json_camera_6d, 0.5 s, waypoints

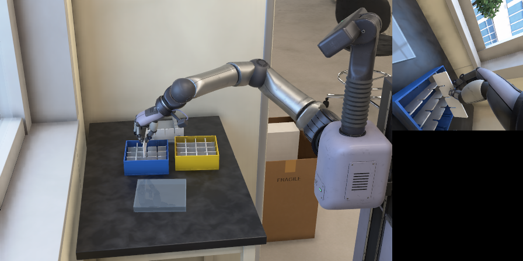R -153 27 1643, -13 77 63, -99 -2 -17, 0, tips 14 35 104, 20 44 105, 6 43 105, -8 36 46. Base. Camera 845, 0 -90 -44
{"arm": {"position": [-0.153, 0.027, 1.643], "rotation": [0.116, 0.643, -0.757, -0.985, -0.023, -0.170], "gripper": 0.000, "thumb": [0.014, 0.035, 0.104], "index": [0.020, 0.044, 0.105], "middle": [0.006, 0.043, 0.105], "ring": [-0.008, 0.036, 0.046]}, "base": [0.000, 0.000, 0.000]}

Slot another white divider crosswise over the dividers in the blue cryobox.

{"arm": {"position": [-0.150, 0.033, 1.647], "rotation": [0.176, 0.639, -0.749, -0.974, 0.002, -0.227], "gripper": 0.000, "thumb": [0.014, 0.061, 0.089], "index": [0.017, 0.032, 0.099], "middle": [0.003, 0.028, 0.095], "ring": [-0.008, 0.036, 0.046]}, "base": [0.000, 0.000, 0.000]}
